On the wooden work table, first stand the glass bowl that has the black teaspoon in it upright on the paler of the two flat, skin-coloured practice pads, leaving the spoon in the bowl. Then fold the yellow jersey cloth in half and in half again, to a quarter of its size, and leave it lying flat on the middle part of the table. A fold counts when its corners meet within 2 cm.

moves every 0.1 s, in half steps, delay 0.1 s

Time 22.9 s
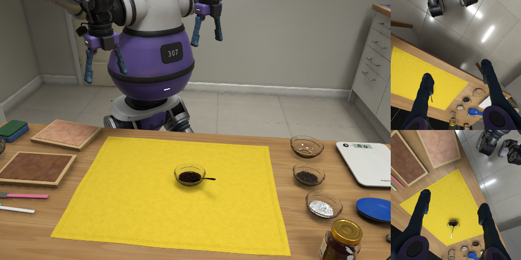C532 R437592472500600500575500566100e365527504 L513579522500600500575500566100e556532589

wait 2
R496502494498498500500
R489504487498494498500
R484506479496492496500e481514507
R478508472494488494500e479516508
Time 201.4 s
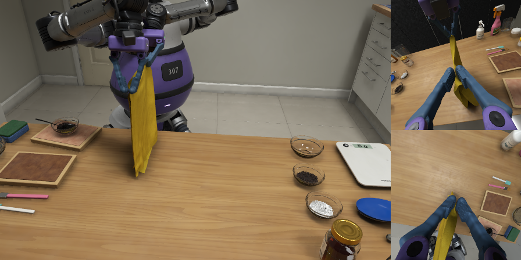C532 R463583426498594467400500506002e402563483 L466581472494541409400500506003e530554575

R530512500508500499500 L530514500516500499500
R546518500512500499500 L548520500524500498500
R556524498514500499500 L558526499530500498500
R562526501516500499500 L562528501534500499500
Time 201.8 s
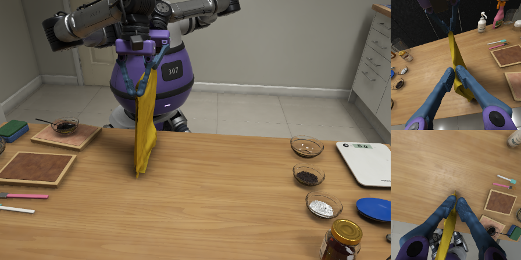C532 R471586426498596473400500506002e412563482 L474584472495553415400501506003e534554576

R564526501516500499500 L564528501534500497500
R564530499512498499500 L562532501528500498500
R564536497504496498500 L562540499522500498500
R562546497496490498500e542512505 L564548499
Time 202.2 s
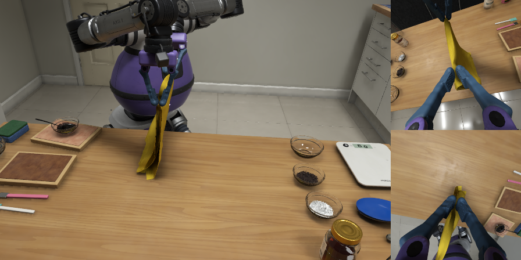C532 R483591426499599483400500505002e425563483 L486590472495570428400500506003e537557576

R560554497488486497500 L562554499
R558558497484486497500 L560558499498500500500
R561558495484486497500 L558558497496500500500
R561558495484484497500 L558558497
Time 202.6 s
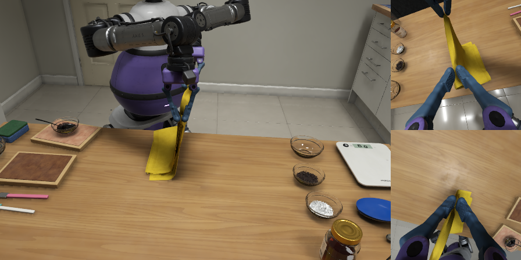C532 R497603426502597477400501496002e433568484 L500602472496573432400501507003e545563577

R558556497484484497500 L558558499496500502500
R560556497484484497500 L560558497
R560558497484484497500 L560558497496500500500
R560558497484484497500 L560558499496500500500
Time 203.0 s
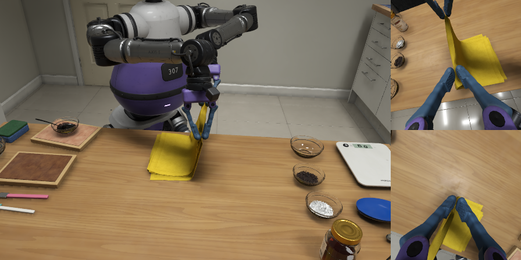C532 R512618425508593465402502482002e440577485 L515616471495570429400500507003e556573582

R559558495484486499500 L558558499496500500500
R561558495484486497500 L560558497496498500500
R560556497484484497500e537528517 L558558497
R554552498484482497500e533524517 L554552498
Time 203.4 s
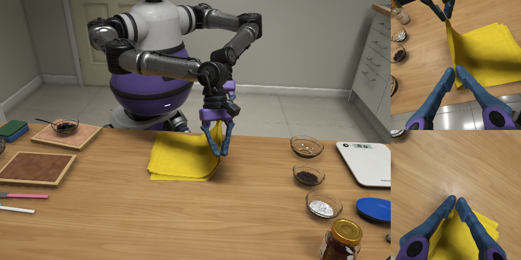C532 R524629424513589457404501473002e447582488 L526628471496568427400500506003e560580584

R550546498486480495500 L550546500
R544540497488476495500 L542540499504500500500
R538532501490476495500 L536536499508500499500
R534528501490476495500 L532530501508500499500
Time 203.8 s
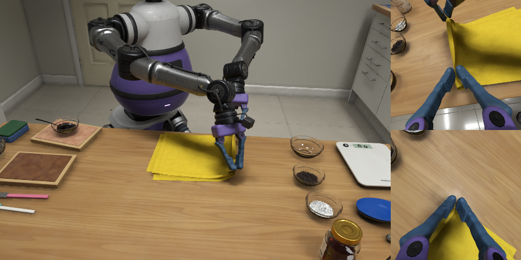C532 R535640424523584451409500458002e454588492 L537639471496569428400500506003e562586586

R532528501492476495500 L528528502508500499500
R526522500494480496500 L524522500508500501500
R516516501494486496500 L516516499506500500500
R508506501 L508508501
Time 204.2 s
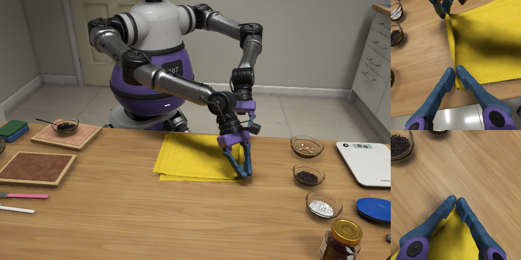C532 R542646424534580451418500443002e456593494 L544645471496574432400500506003e561590585

hold
hold
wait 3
L500498500
hold
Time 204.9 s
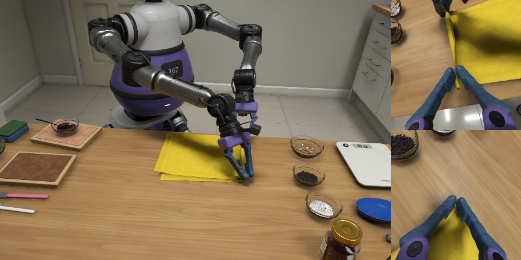C532 R543646424537579451419500441002e456593494 L545646471496574433400500506003e561590585

hold
hold
R492486497502506502500 L494484500498500500500
R482466497504512502500 L484464499496500500500
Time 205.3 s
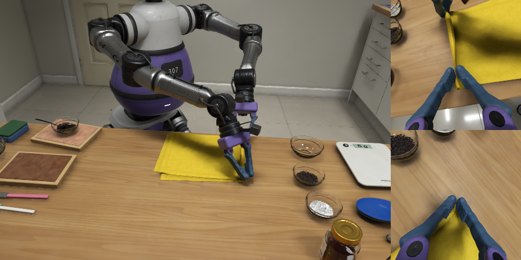C532 R543646424536579451419500441002e456593494 L545645471496574433400500506003e561590585

R472442496506518502500 L474442498494500500500
R464430495508522505500 L466430497492500501500
R462424495508524505500 L464422497490500501500e502454500
R462424495508524505500 L464422497490500501500e500452502
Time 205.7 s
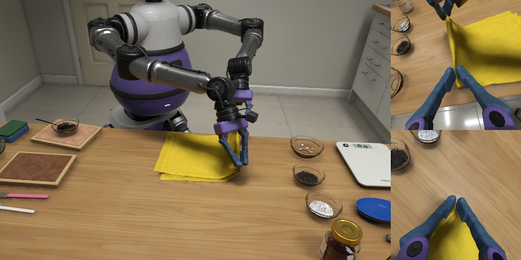C532 R536633423526582450411500454002e453587491 L538632470496570429400500506003e562584586

R462424497508524505500 L462424497490500501500
R460426499508522503500e488452497 L460424499490500501500
R458426501506520502500 L458424501488502501500
R456426501504518502500 L458424501486502501500
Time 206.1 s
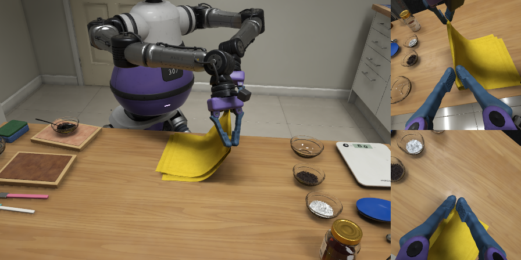C532 R528616423516586451405500470002e450577490 L530615470495564423400500506003e562574586

R460428503504516500500 L460426501486500501500
R458428501506518500500 L458426501488500501500
R458426501506518502500 L456424501488500501500
R458426501504518502500 L458424501486500501500
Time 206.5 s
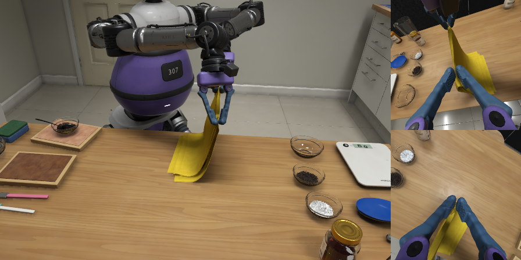C532 R517598423508588453401500485002e446566490 L519596470495555417400500506003e560565587

R458426503504518500500 L458426501486500501500e484464499
R456426501504518500500 L458424499486500501500
R458426503504516500500 L458424499486500501500
R460430503504516502500 L460428501488500501500
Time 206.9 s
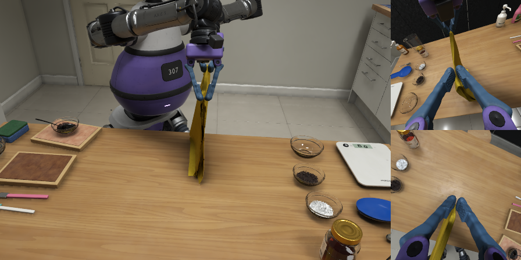C532 R508583423502589454400501497002e444560491 L511581470495547412400500506003e557559586

R468444501504514502500 L468442501490500501500
R478460502502510500500 L478458500492500501500
R488480501502506500500 L490478499
hold
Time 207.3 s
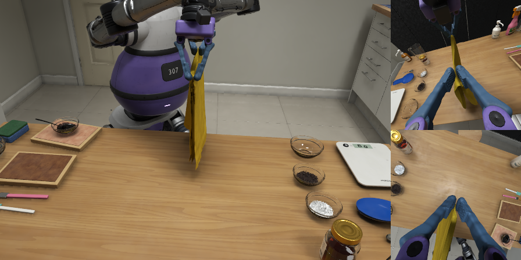C532 R502572424498590457400500506002e446553494 L505569470494541409400500506003e553555586

R502500500500500502500 L500500500
hold
hold
R498500498
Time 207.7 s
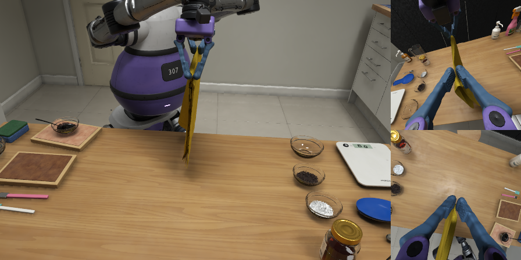C532 R502572424497590457400499506002e447553495 L504569470494541409400500506003e553555586

hold
hold
hold
hold
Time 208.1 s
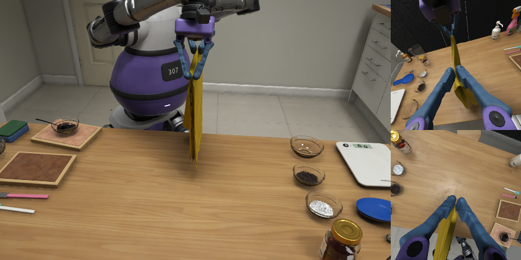C532 R502572423497590457400499506002e447553495 L505569470494541409400500506003e553555586

hold
hold
hold
hold
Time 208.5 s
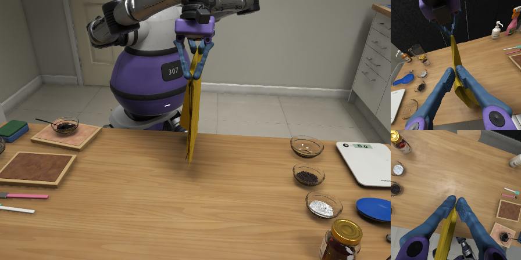C532 R502572423497590457400499506002e447553495 L505569470494541409400500506003e553555586

hold
hold
hold
hold
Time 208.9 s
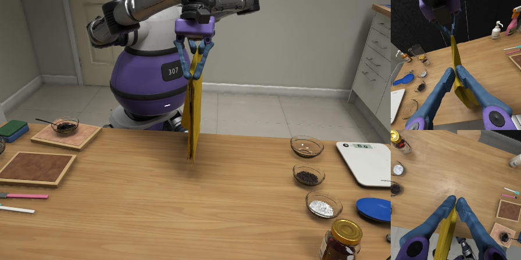C532 R502572423497590457400499506002e447553495 L505569470494541409400500506003e553555586

hold
hold
hold
hold
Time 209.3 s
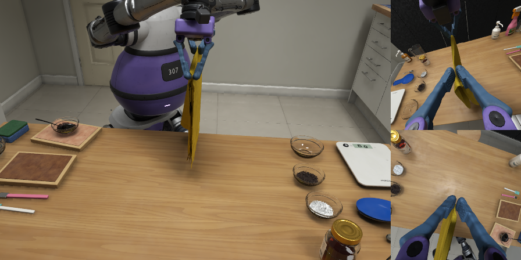C532 R502572423497590457400499506002e447553495 L505569470494541409400500506003e553555586

hold
hold
hold
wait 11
R516502499494494498500 L516502499502500498500
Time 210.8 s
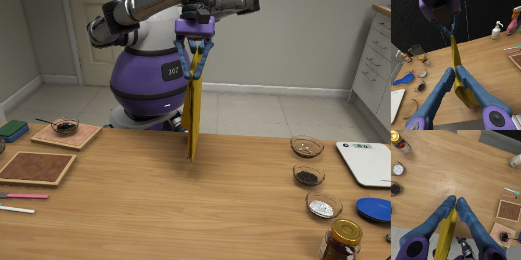C532 R502572423497590457400499506002e447553495 L505569470494541409400500506003e553555586

R534504499490486497500 L534504501504500498500
R554508498484480497500e502502498 L552508500508500501500
R570508500480474496500 L566512501510500501500
R574508498480472494500 L570512502512500499500
